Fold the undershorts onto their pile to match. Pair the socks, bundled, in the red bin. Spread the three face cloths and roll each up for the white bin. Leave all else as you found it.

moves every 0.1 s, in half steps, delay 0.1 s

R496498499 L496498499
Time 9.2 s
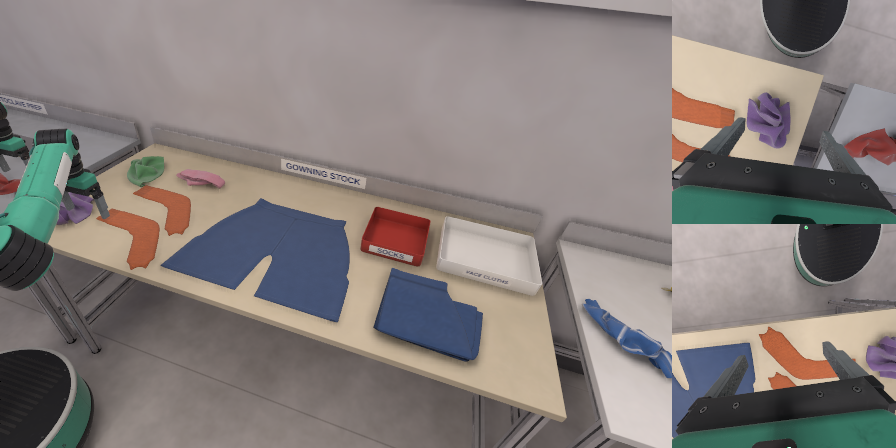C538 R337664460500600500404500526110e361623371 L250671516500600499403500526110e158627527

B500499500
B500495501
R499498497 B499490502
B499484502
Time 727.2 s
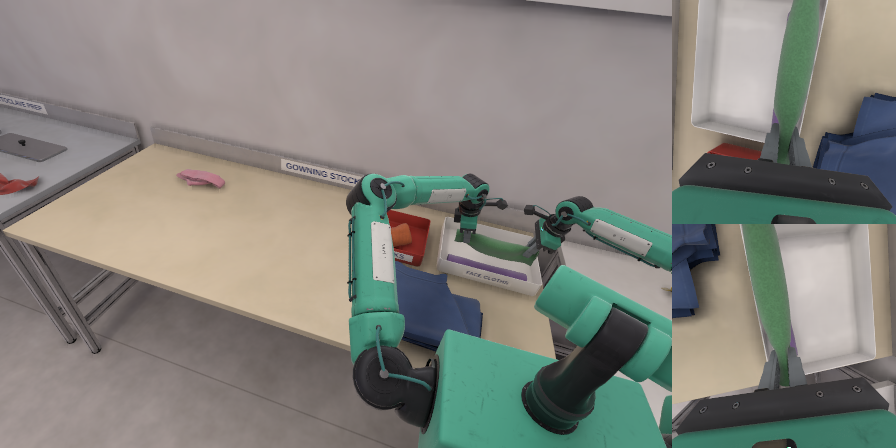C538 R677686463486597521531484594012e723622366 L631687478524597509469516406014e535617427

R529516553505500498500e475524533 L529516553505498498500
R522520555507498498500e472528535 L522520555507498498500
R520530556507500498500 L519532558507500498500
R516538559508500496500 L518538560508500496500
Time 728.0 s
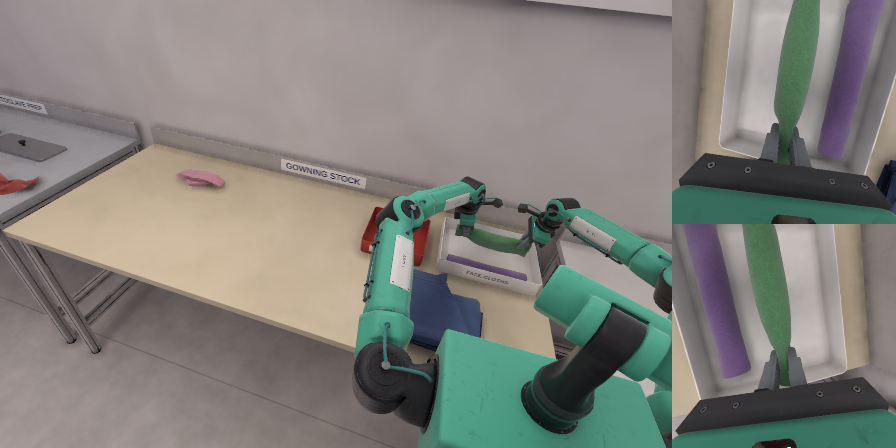C538 R686700488488595528530477593012e712635380 L641701502526595515470523408014e556634431

R500494496503500499500
R498494495 L498494495503500499500
hold
hold
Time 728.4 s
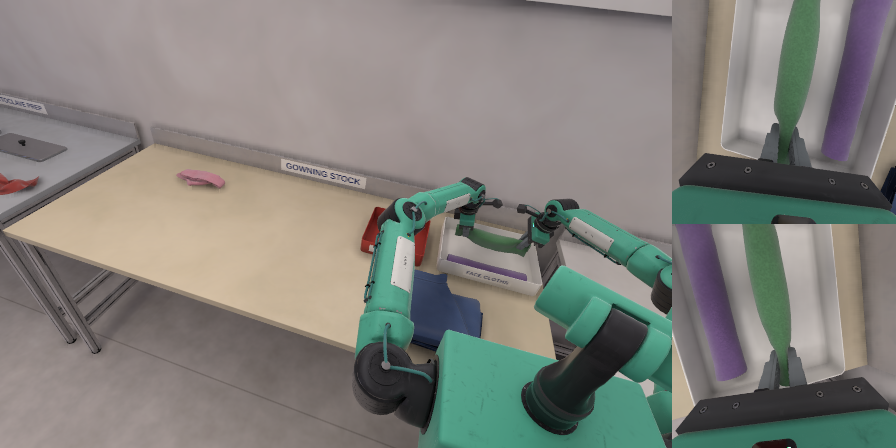C538 R686700488489595529530476592012e711636380 L641701503526595516470524408014e558636431

hold
R499496497 L499496497503500499500
R498496499
hold
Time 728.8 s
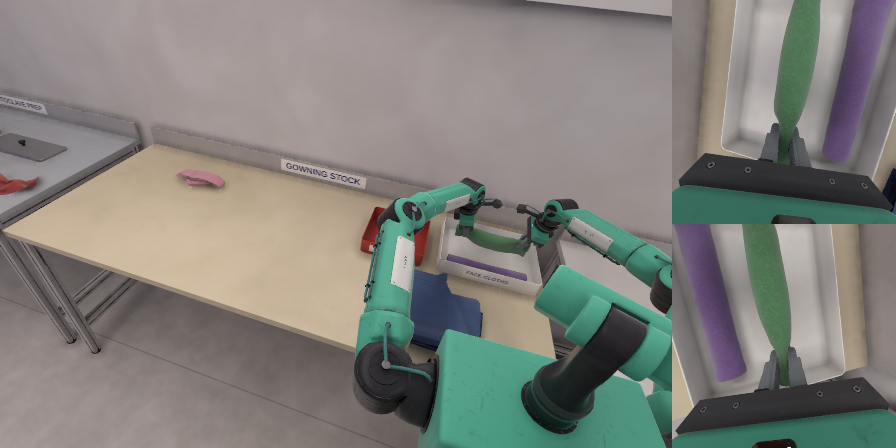C538 R687700488488595529530476592012e710637381 L641701503526595517470525408014e557636431

L498498499
hold
hold
R499518497503500499500 L501518498503500499500
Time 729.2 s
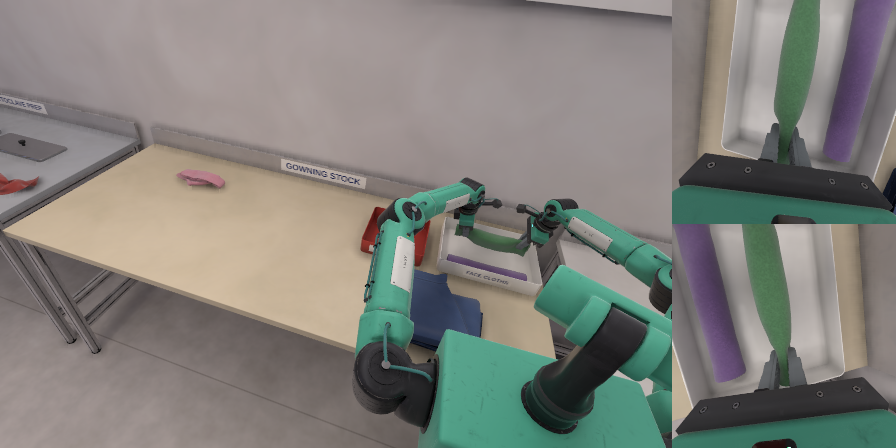C538 R686701488488595529530476592012e710637381 L641701503526595517470525408014e558636431

R498538499505500498500 L502540501505500498500
R499546502 L502548501
R498538499504498500500 L500538500505500498500
R496528494 L498526495503500499500
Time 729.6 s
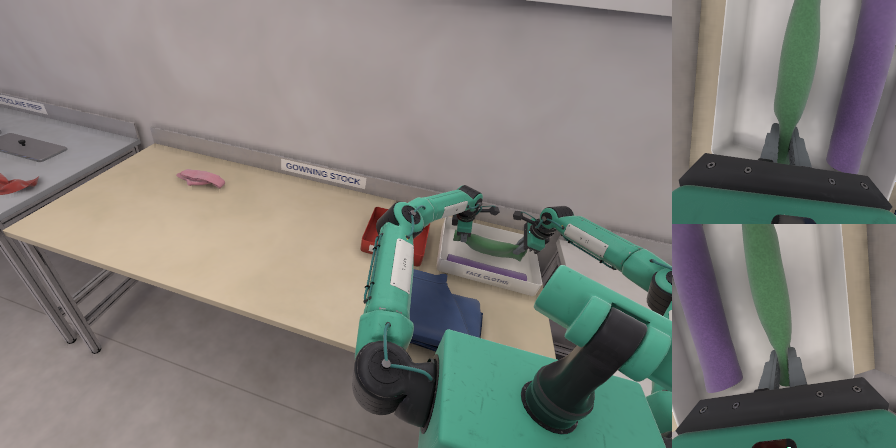C538 R686708489489595530530474592012e711640381 L642709504527594519470527408014e558639431

R495518490 L495518490
R495514485498500499500 L495514485498500499500
R494514483497500501500 L494514483497500501500
R492514480497500501500 L492514480
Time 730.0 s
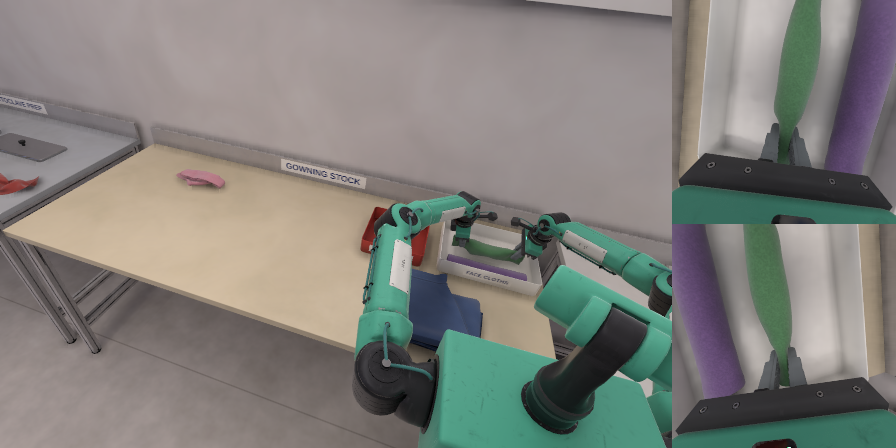C538 R686713487489595530529474592012e712642380 L641714502527595518470526408014e556641432

R493512478497500501500 L493512478497500501500
R492510476490500503500 L492510476490500503500
R493510474485500505500 L491510473485500505500
R490512475481498506500 L491510473481500506500
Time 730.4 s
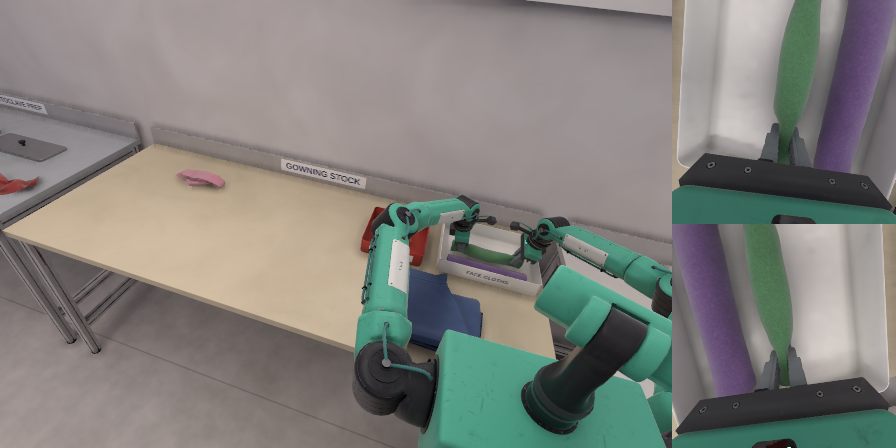C538 R684716482487596526530479593012e714642379 L640717497525596513470521407014e555641432

R493508478479500505500 L491508478481500506500
R494504483476500506500 L494504483476500508500
R495502485473500509500 L494500487473500509500
R496502488471500509500 L495500490471500509500
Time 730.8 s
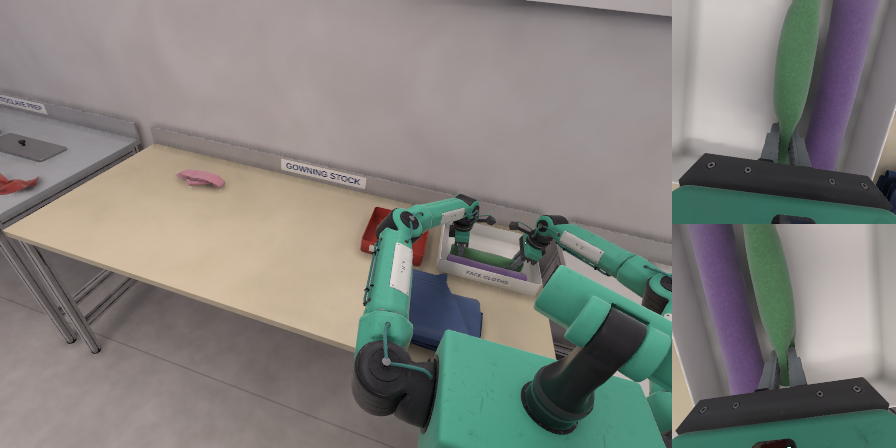C538 R683717479483598511531495595012e711645382 L638718493520598498469505405014e558645432

R496500488471498509500 L495498490473500509500
R496498488471498509500 L495498490473500509500
R498498489474500507500 L496498488481500506500
R497500490481500506500
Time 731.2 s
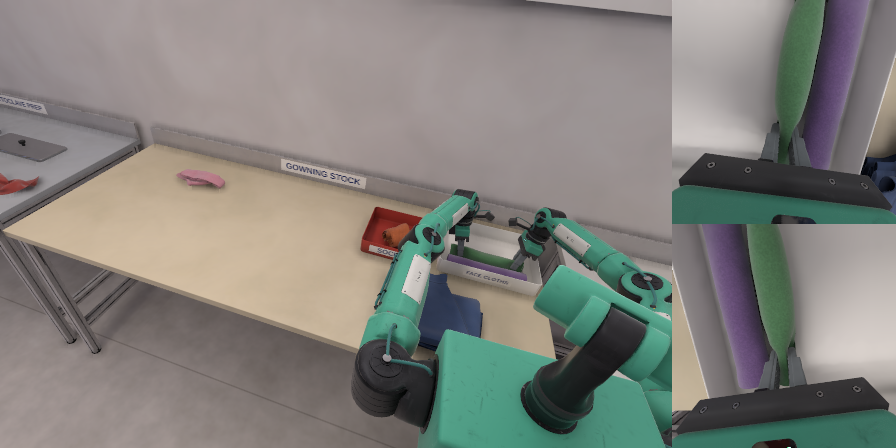C538 R683717477476597492530516594012e701650388 L638718493515597479470485406014e574654428

R495498492
L492498488499500502500
hold
R500500494498500499500 L495498490
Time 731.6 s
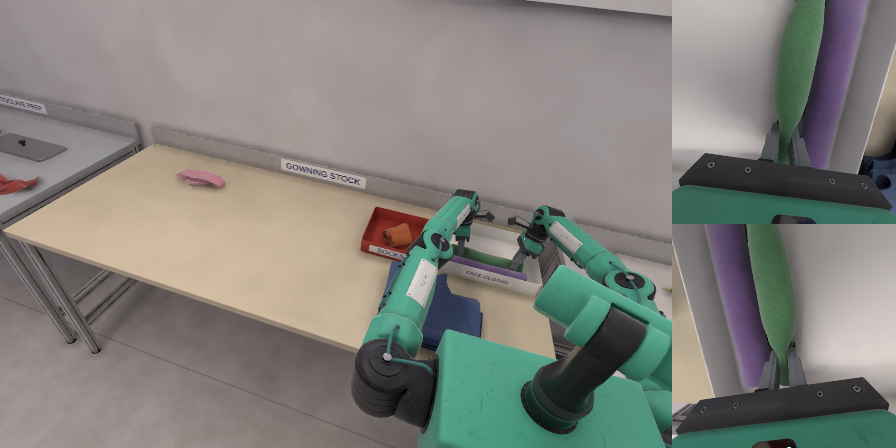C538 R682717477474596486529521593012e694653391 L638718492514597478470483406014e580657425

L495498492498500499500
R498498495500500500510 L495498492500500500510
R500500500503500499504 L498498495503500499500e519512490
R502500505503500497505 L497498501505500498510e526516486
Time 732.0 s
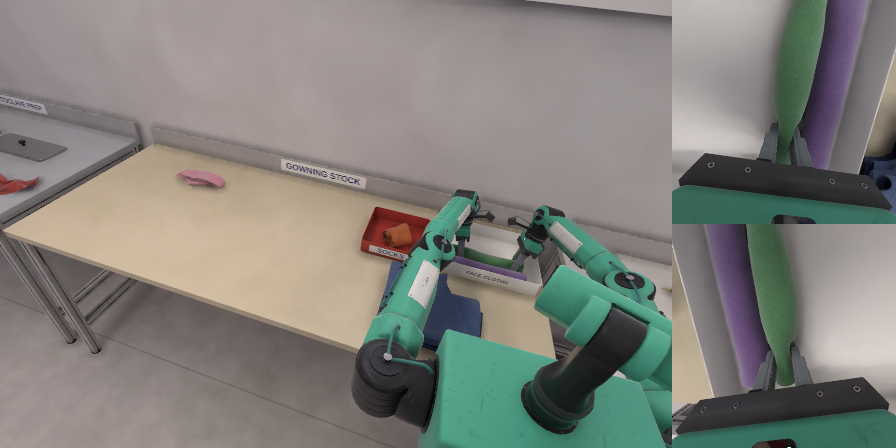C538 R683717477475596487530520593021e694653391 L638718493514597479470484406024e582658424

R502500507505500498500 L497500501505500498500e516512491
R502498507507500498515 L497498503507500498511e495502502
R502496507507502498500 L497496501507500498500e484496509
R500496504507500498512 L497496501507500498512e481492510
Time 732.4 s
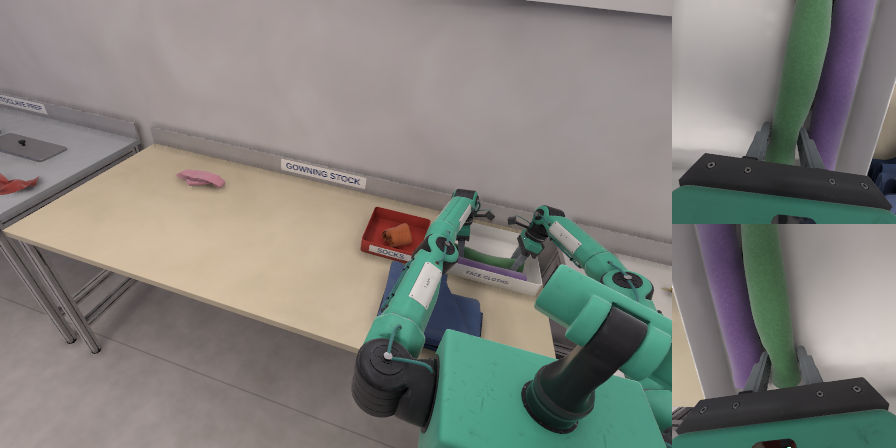C538 R683718480476597491530517594038e693653391 L639719495515597482469488406038e584658423

R499498504507500498500 L497496501507500498500
R499498502507500498500 L496496499507500498500
R502492501 L497492497
R500486500503500499500 L494486498503500499500
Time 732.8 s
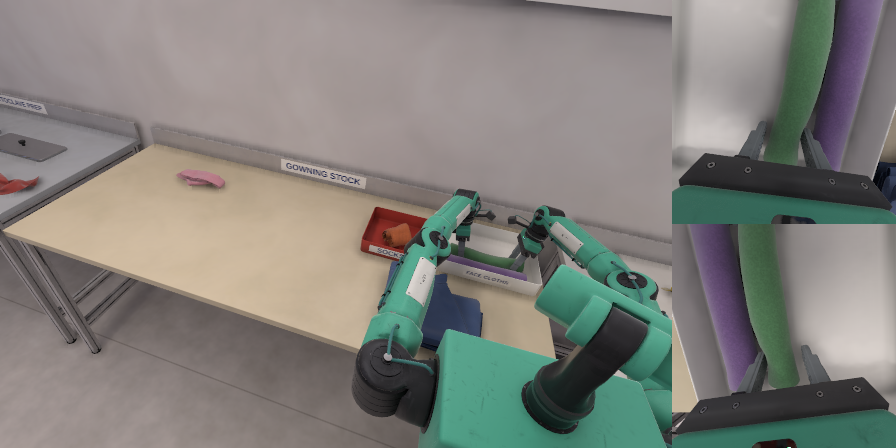C538 R684718481477597495530512595050e695653391 L639718496516598487469492405050e578655426

R498478499 L498478493503500499500
R501472498503500499504 L496470494503500499504
R499466497 L496466494
R499462497503500499500 L498464495503500499500
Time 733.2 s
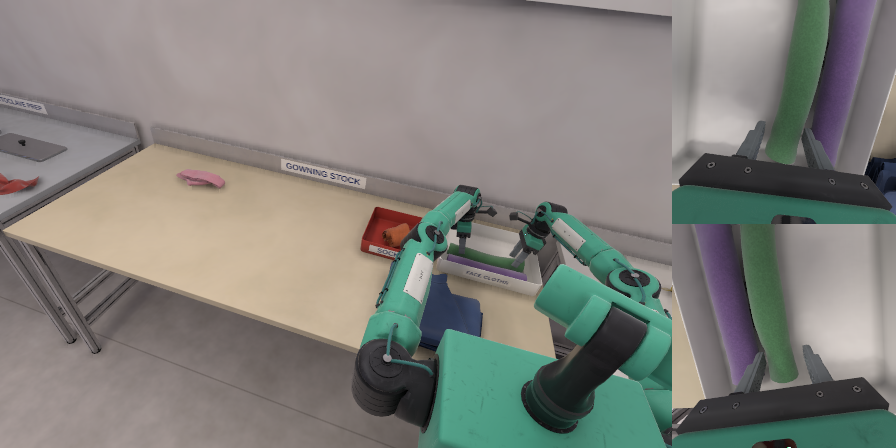C538 R684713482478597496530511595054e695650390 L639714497517598488469494405054e576652427

R501460498505500498500 L498458495505500498500
R501454498508500496504 L495454496508500496504
R498448499510500497500 L496448494508500496500
R498442499509500499500 L497442497508500496500
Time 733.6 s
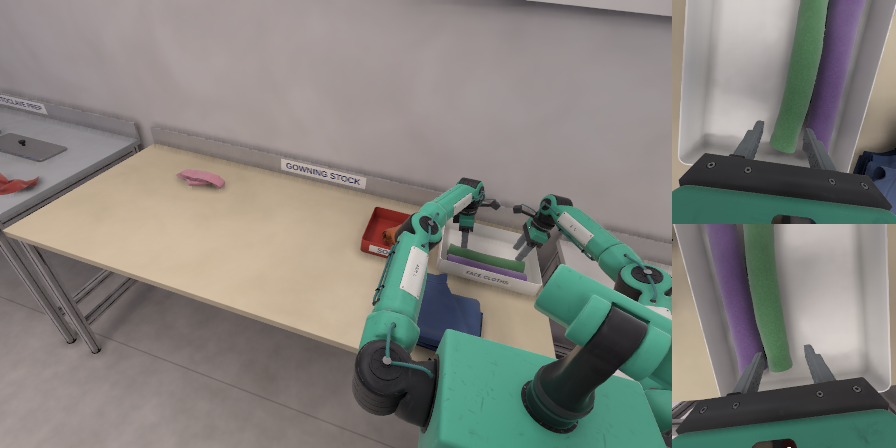C538 R684705483480598500530506595058e698645389 L639705497518598492469498405058e570645429

R498438499507500498500e495466496 L499436497510500497500
R500440500508500496500 L500440496508500496500
R500460500 L498462495505500498500
R499486497
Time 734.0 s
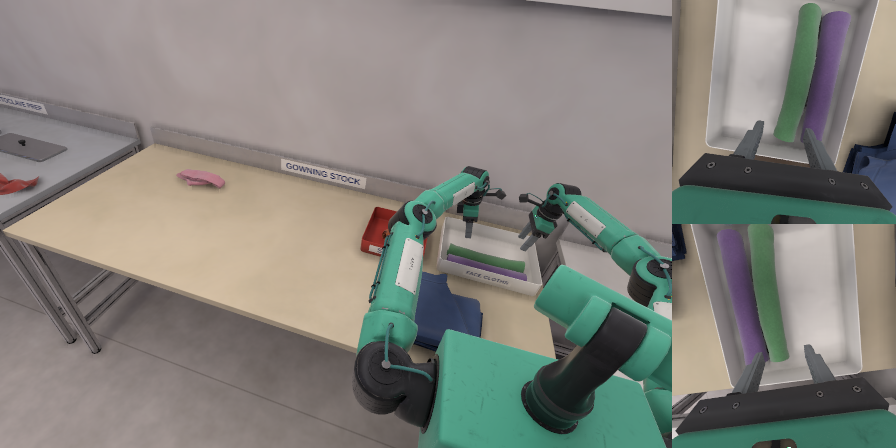C538 R684692483481598506530500595058e701636386 L639693497521598498469504405058e565636429

hold
hold
hold
hold
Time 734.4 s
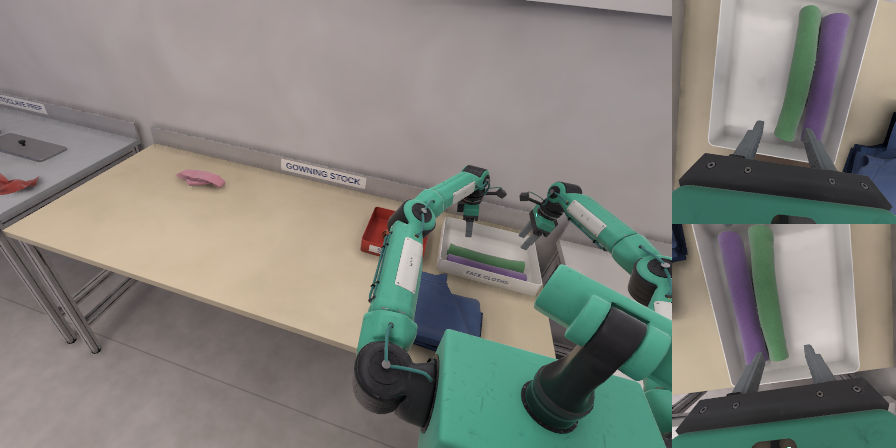C538 R685692483481598506530500595058e701636386 L640693497520598498469505405058e564635429

R498496493 L496496494
R498496493 L496496494e509502499
Le513502499
hold
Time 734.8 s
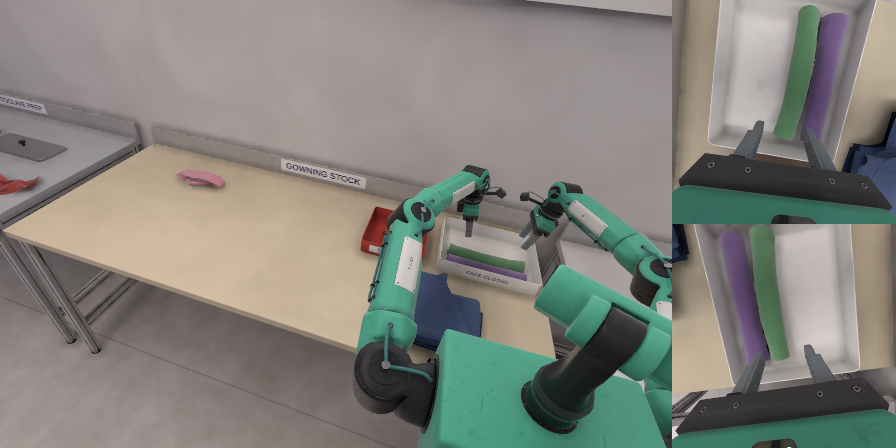C538 R684692483481598506530500595058e701635386 L639692497521598498469505405058e563635429

hold
hold
B500502500
B500506500
B499511500
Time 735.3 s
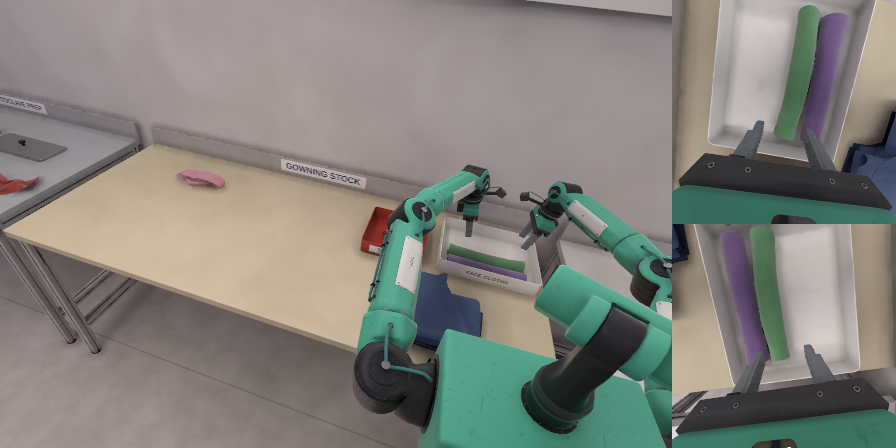C538 R684692483481598506530500595058e701635386 L639692497520598498469505405058e563634429

B499516500
B499520500
B499525500
B498529500
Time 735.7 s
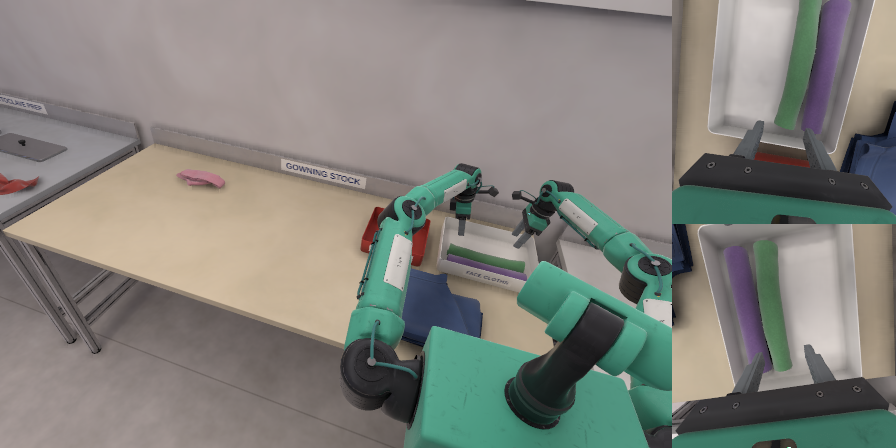C538 R677692485481598506530500595058e695635387 L632692499520598498469505405058e557634431

B498532500
B498536500
B498541500
B497545500
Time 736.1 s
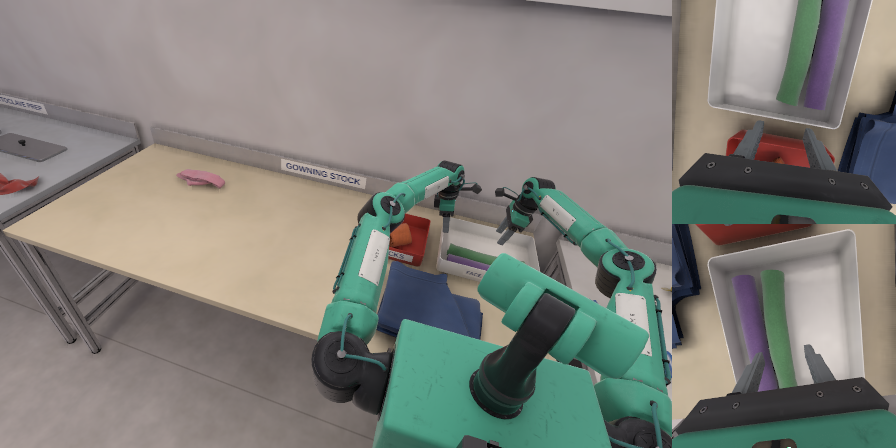C538 R663692488481598506530500595058e682635390 L618692502520598498469505405058e544634434

B497548500
B497551500
B497554500
B497557501
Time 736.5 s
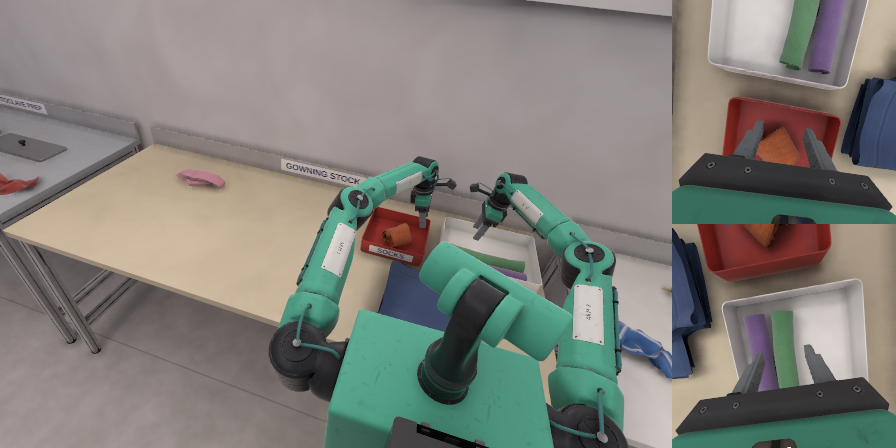C538 R643692493481598506530500595058e662635395 L597692507520598498469505405058e524634439

B497561501
B496563500
B496566500
B496568500
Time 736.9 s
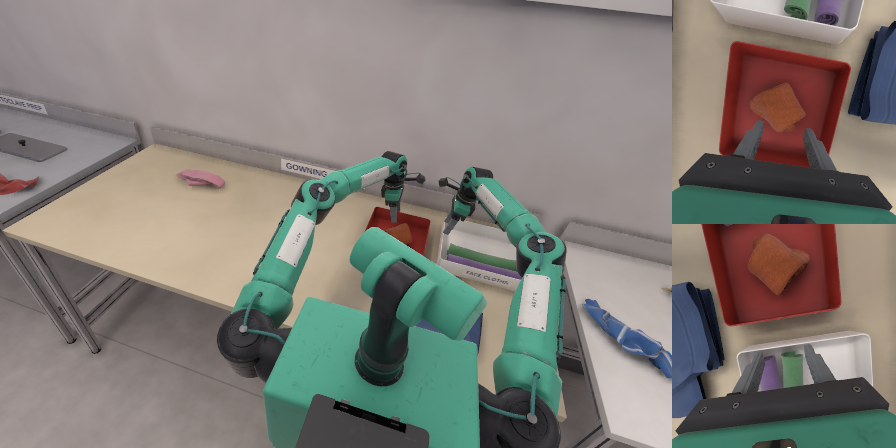C538 R617692499481598506530500595058e637635401 L572693513520598498469505405058e499634445

B496570500
B496571500
B496573501
B496575501
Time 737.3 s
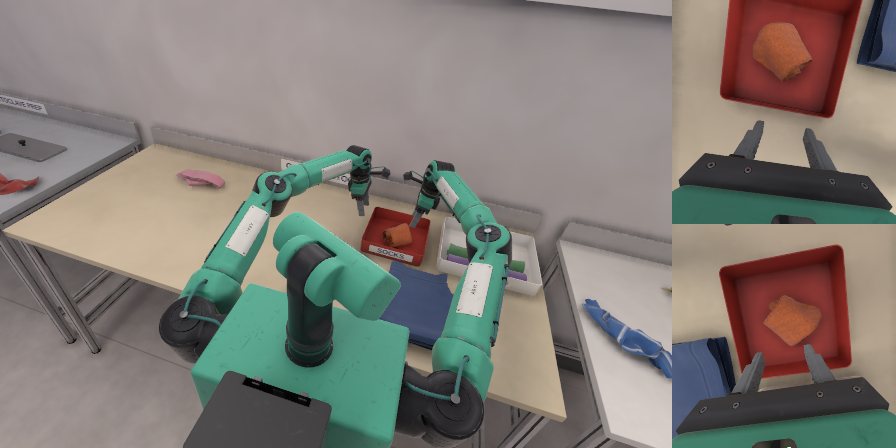C538 R584692507481598506530500595058e601635410 L538692521520598498469505405058e463634453

B495576500
B495576500
B496576500
B496576500
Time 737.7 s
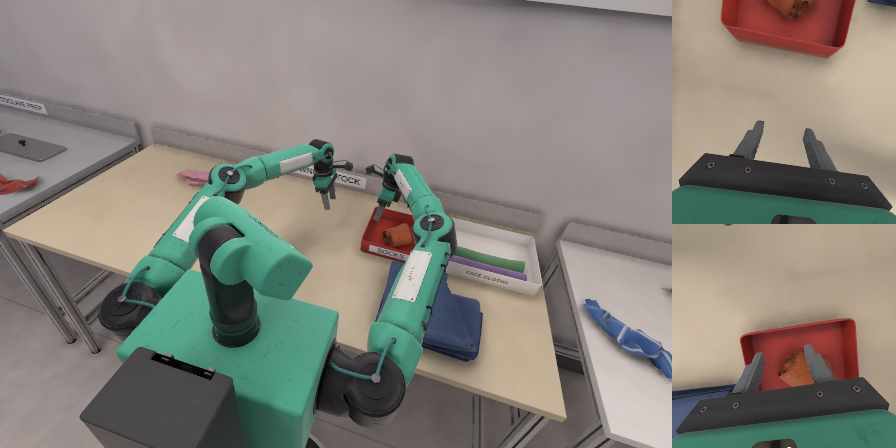C538 R555692514481598506530500595058e577635416 L510692528521598498469505405058e439634459

B495577500
B495577500
B496577501
B496575501
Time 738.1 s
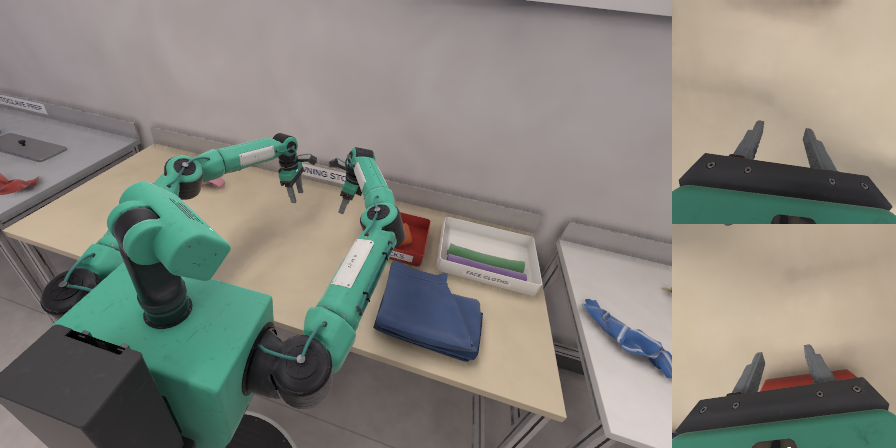C538 R524692522481598506530500595058e545635424 L478692535521598498469505405058e407634467

B496574500
B496573500
B496571500
B496569500
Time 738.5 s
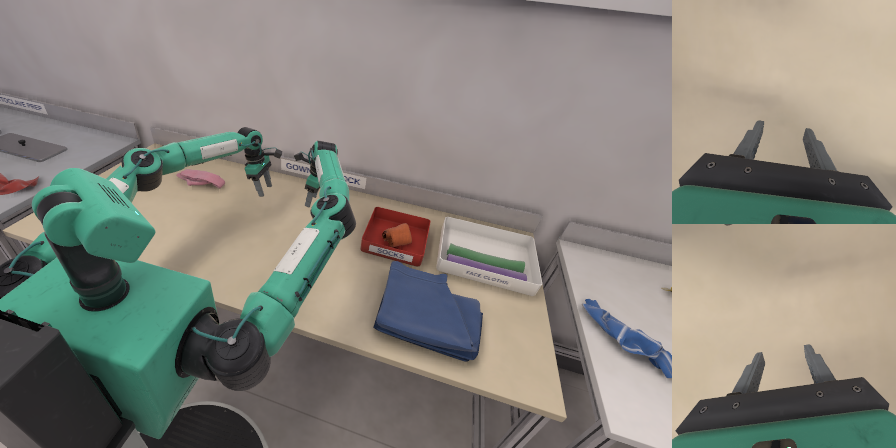C538 R489692530481598506530500595058e506635433 L444692544521598498469505405058e368634476

B496568500
B496565500
B496563500
B496560501
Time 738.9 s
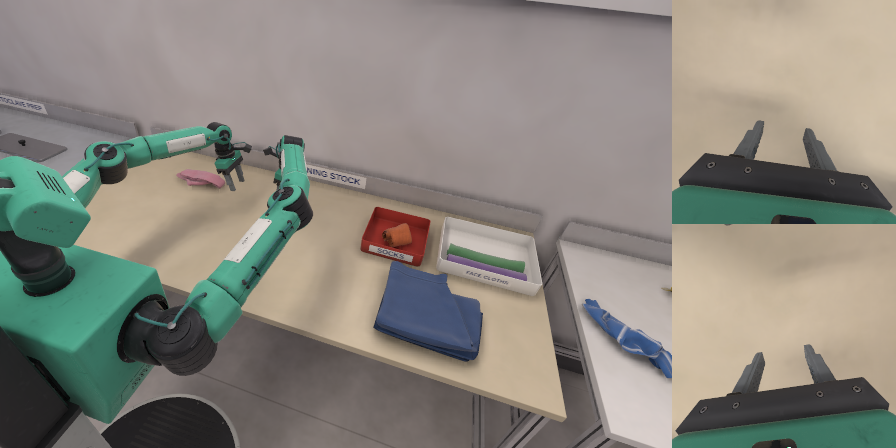C538 R465692536481598506530500595058e485635438 L419692550521598498469505405058e347634481

B497558501
B497554500
B497551500
B497547500
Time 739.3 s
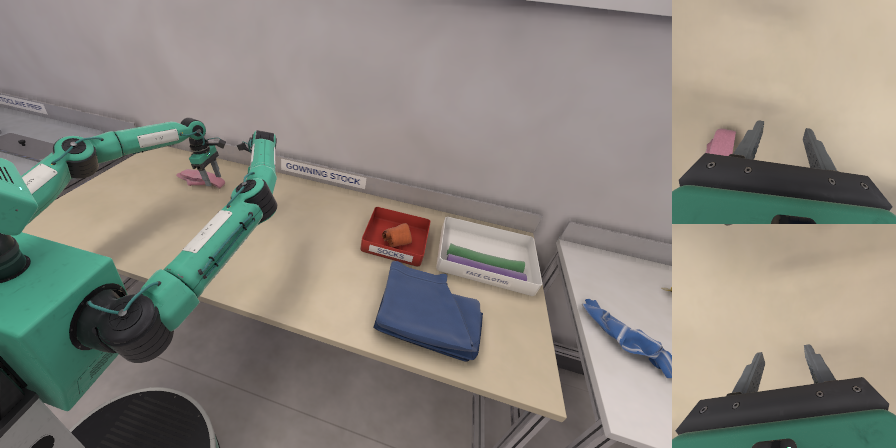C538 R438692543481598506530500595058e456635445 L393693556521598498470505405058e318634488

B498544500
B498540500
B498536500
B498532500
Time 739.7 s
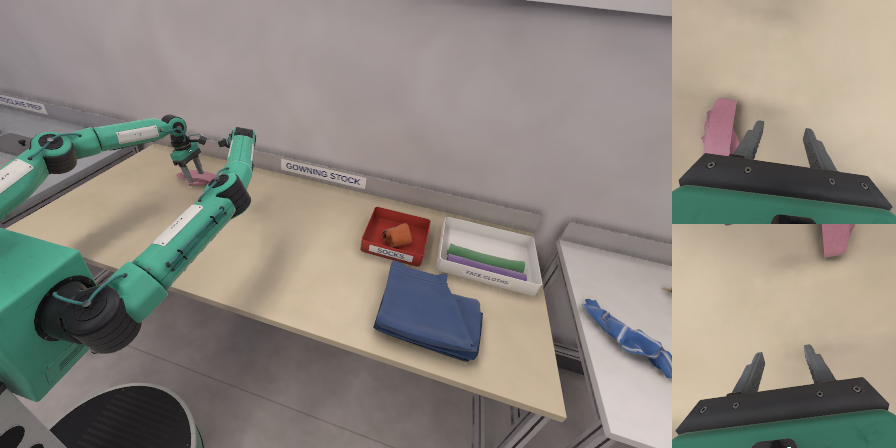C538 R423692546481598506530500595058e443635449 L378692560521598498470505405058e305634491

B498527500
B499523500
B499519500
B499515500
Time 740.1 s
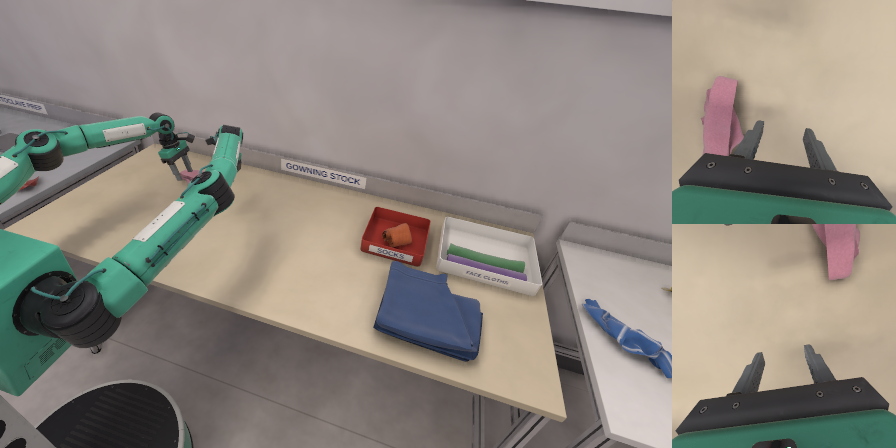C538 R412692549481598506530500595058e431635451 L367692562521598498470505405058e293634494

B499511500
B500506500
hold
hold
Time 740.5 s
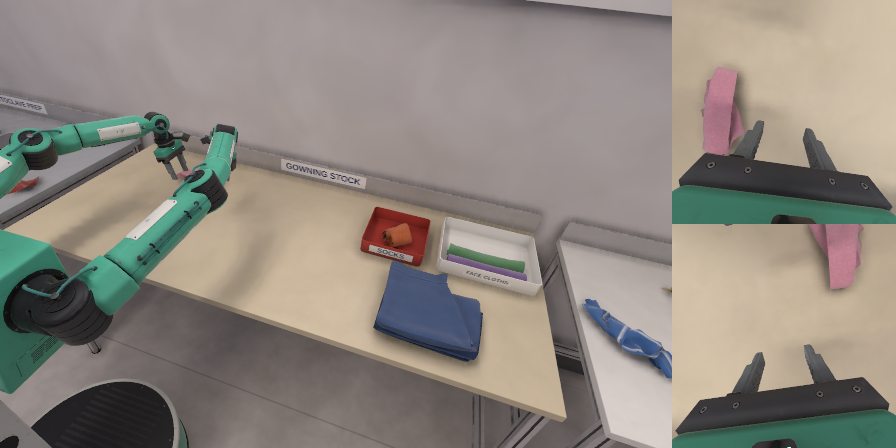C538 R408692550481598506530500595058e426635453 L363692563521598498470505405058e288634495

hold
hold
hold
L480510518521502495495
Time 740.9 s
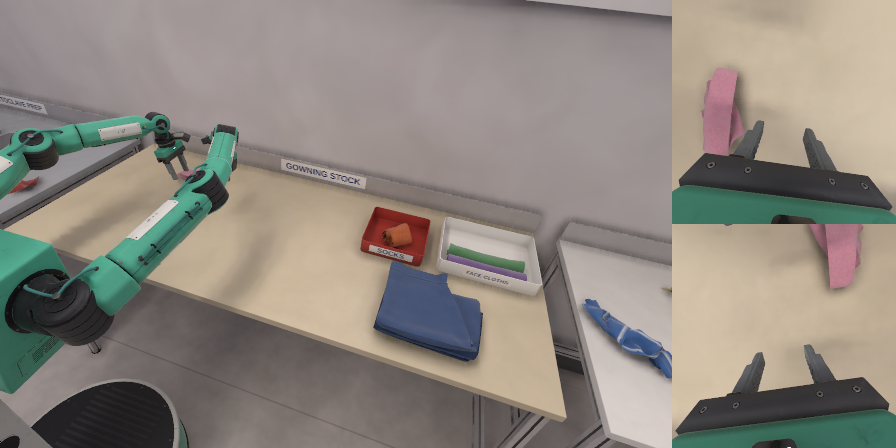C538 R409692550481598506530500595058e426635453 L363692563520598498470505405058e288634495

L466520539542506490488
L457522548550508486500
L459520549552508485493
L461520547552506485500
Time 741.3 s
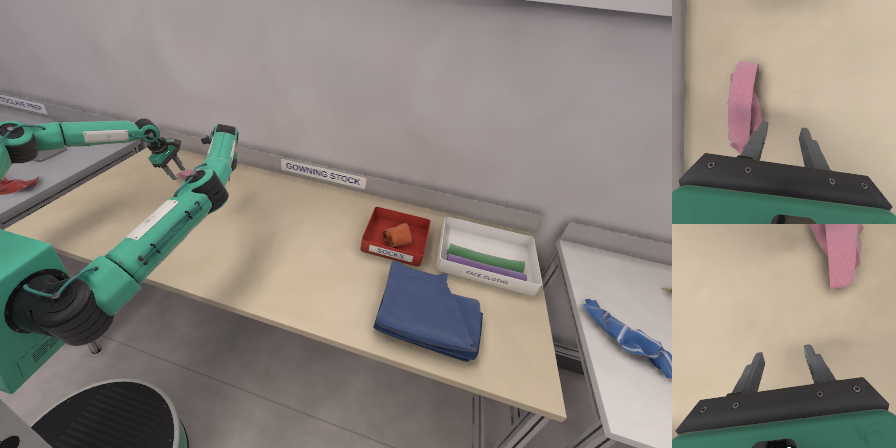C538 R408692550481598506530500595058e426635453 L357697572528593525467533412039e274630497

L461520547552506485494
L459520547550506486500e448508502
L460516545550506486493e449524505
L464514540545506487500e459532506
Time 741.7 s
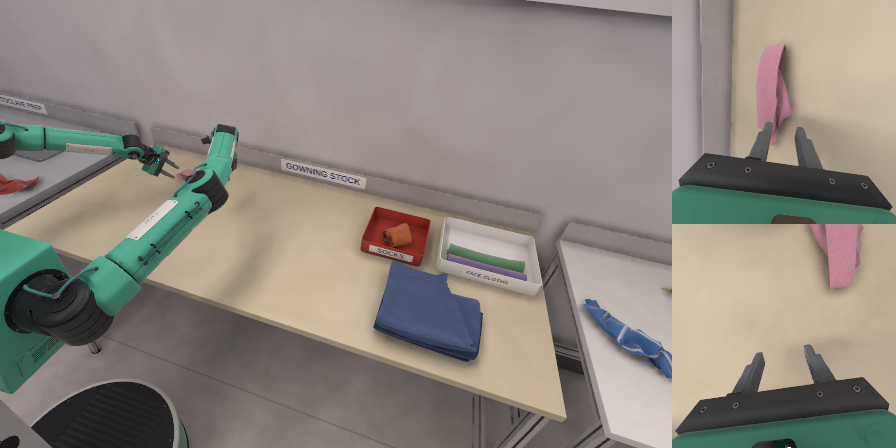C538 R409692550481598506530500595058e426635453 L348702582538574555468566432026e259628497

L469514533542506490500e461546507
L476508525533506491500e460562509
L487502512519504494500
L494498504507500498500
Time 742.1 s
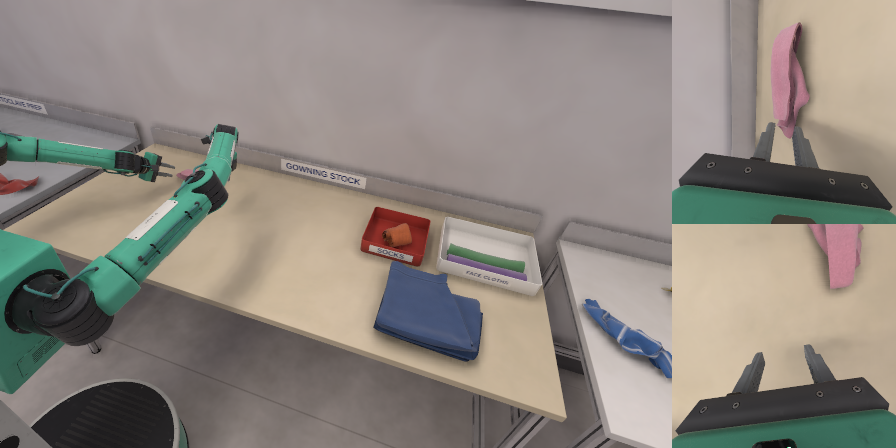C538 R408692550481598506530500595058e426635453 L342705589546555570471584454026e249637498

hold
hold
hold
hold
L500498500
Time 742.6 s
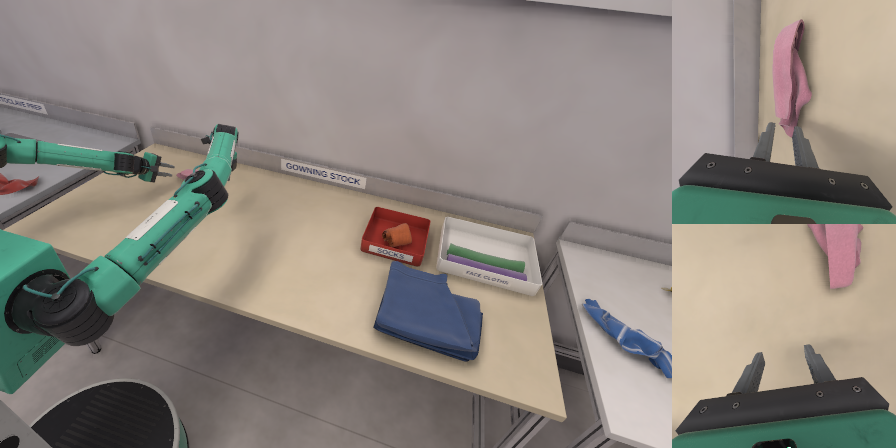C538 R408692550481598506530500595058e426635453 L342705589546554571471584455026e247639498

hold
hold
hold
L506510502505504504500
L512520507510506508497
